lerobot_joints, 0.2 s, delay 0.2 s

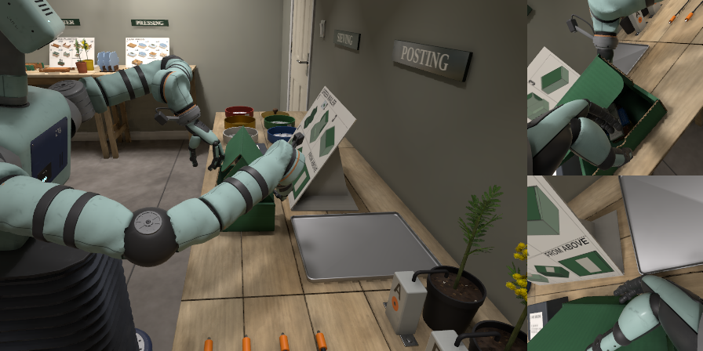R joints 80 34 -44 64 122 -82 117, 634 12 935, -27 94 -20, 48 -5 -88, 76, tips 13 -5 105, 18 84 105, 1 82 106. L joints 106 52 -71 120 109 -104 115, 460 43 967, -17 3 -98, -97 16 18, 31, tips 12 -20 104, 18 -59 105, 3 -68 107. Torso joints 166. Base. Camera 497 -754 1318, 13 89 -44, 99 -14 1
{"right_j1.pos": 79.9, "right_j2.pos": 33.8, "right_j3.pos": -44.0, "right_j4.pos": 64.1, "right_j5.pos": 122.2, "right_j6.pos": -81.6, "right_j7.pos": 117.4, "right_grip.pos": 94, "right_thumb_x.pos": 12.7, "right_thumb_y.pos": -5.4, "right_thumb_z.pos": 104.8, "right_index_x.pos": 17.5, "right_index_y.pos": 83.5, "right_index_z.pos": 105.4, "right_middle_x.pos": 1.0, "right_middle_y.pos": 82.1, "right_middle_z.pos": 105.8, "left_j1.pos": 106.5, "left_j2.pos": 52.3, "left_j3.pos": -71.5, "left_j4.pos": 120.0, "left_j5.pos": 108.9, "left_j6.pos": -103.7, "left_j7.pos": 115.4, "left_grip.pos": 38, "left_thumb_x.pos": 12.1, "left_thumb_y.pos": -19.9, "left_thumb_z.pos": 104.2, "left_index_x.pos": 17.8, "left_index_y.pos": -58.6, "left_index_z.pos": 105.3, "left_middle_x.pos": 2.6, "left_middle_y.pos": -67.7, "left_middle_z.pos": 106.6, "t1.pos": 166.4, "forward.pos": 0.0, "left.pos": 0.0, "turn_left.pos": 0.0}

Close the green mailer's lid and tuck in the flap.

{"right_j1.pos": 79.9, "right_j2.pos": 33.7, "right_j3.pos": -44.0, "right_j4.pos": 64.0, "right_j5.pos": 122.4, "right_j6.pos": -81.7, "right_j7.pos": 117.5, "right_grip.pos": 92, "right_thumb_x.pos": 12.7, "right_thumb_y.pos": -5.5, "right_thumb_z.pos": 104.7, "right_index_x.pos": 17.5, "right_index_y.pos": 83.0, "right_index_z.pos": 105.3, "right_middle_x.pos": 0.9, "right_middle_y.pos": 79.6, "right_middle_z.pos": 105.7, "left_j1.pos": 103.4, "left_j2.pos": 51.5, "left_j3.pos": -72.1, "left_j4.pos": 121.3, "left_j5.pos": 99.5, "left_j6.pos": -102.4, "left_j7.pos": 116.7, "left_grip.pos": 34, "left_thumb_x.pos": 12.3, "left_thumb_y.pos": -20.8, "left_thumb_z.pos": 104.3, "left_index_x.pos": 17.7, "left_index_y.pos": -58.0, "left_index_z.pos": 105.3, "left_middle_x.pos": 4.1, "left_middle_y.pos": -61.1, "left_middle_z.pos": 105.3, "t1.pos": 166.4, "forward.pos": -0.2, "left.pos": 0.0, "turn_left.pos": 0.0}
